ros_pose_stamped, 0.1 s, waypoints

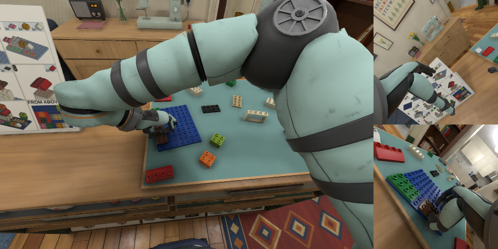R 487 8 22, 4 -12 -99, 21 -97 13, 12, tips 14 22 91, 15 57 91, 5 37 62. L 503 278 332, 0 0 -100, -100 0 0, 81, tips 13 10 103, 18 -89 104, 3 -90 105. Base. Head -9 32. Camera 252 -11 345, 62 -13 -77, -14 -99 5
right_pose: {position: {x: 0.4869, y: 0.0079, z: 0.0222}, orientation: {x: 0.992, y: 0.109, z: 0.012, w: 0.063}}
right_gripper: {position: 0.0120}
right_thumb: {thumb_x: 0.0140, thumb_y: 0.0221, thumb_z: 0.0905}
right_index: {index_x: 0.0145, index_y: 0.0569, index_z: 0.0913}
right_middle: {middle_x: 0.0054, middle_y: 0.0366, middle_z: 0.0621}
left_pose: {position: {x: 0.5034, y: 0.2779, z: 0.3320}, orientation: {x: 0.707, y: -0.707, z: 0.000, w: 0.001}}
left_gripper: {position: 0.0806}
left_thumb: {thumb_x: 0.0127, thumb_y: 0.0103, thumb_z: 0.1033}
left_index: {index_x: 0.0178, index_y: -0.0890, index_z: 0.1043}
left_middle: {middle_x: 0.0035, middle_y: -0.0895, middle_z: 0.1053}
base: {forward: 0.0000, left: 0.0000, turn_left: 0.000}
head: {pan: -0.149, tilt: 0.551}

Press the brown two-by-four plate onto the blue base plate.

right_pose: {position: {x: 0.4866, y: 0.0071, z: 0.0197}, orientation: {x: 0.993, y: 0.107, z: 0.012, w: 0.058}}
right_gripper: {position: 0.0124}
right_thumb: {thumb_x: 0.0139, thumb_y: 0.0222, thumb_z: 0.0905}
right_index: {index_x: 0.0140, index_y: 0.0560, index_z: 0.0912}
right_middle: {middle_x: 0.0054, middle_y: 0.0366, middle_z: 0.0622}
left_pose: {position: {x: 0.5035, y: 0.2774, z: 0.3322}, orientation: {x: 0.707, y: -0.707, z: 0.000, w: 0.001}}
base: {forward: 0.0000, left: -0.0002, turn_left: 0.000}
head: {pan: -0.144, tilt: 0.544}
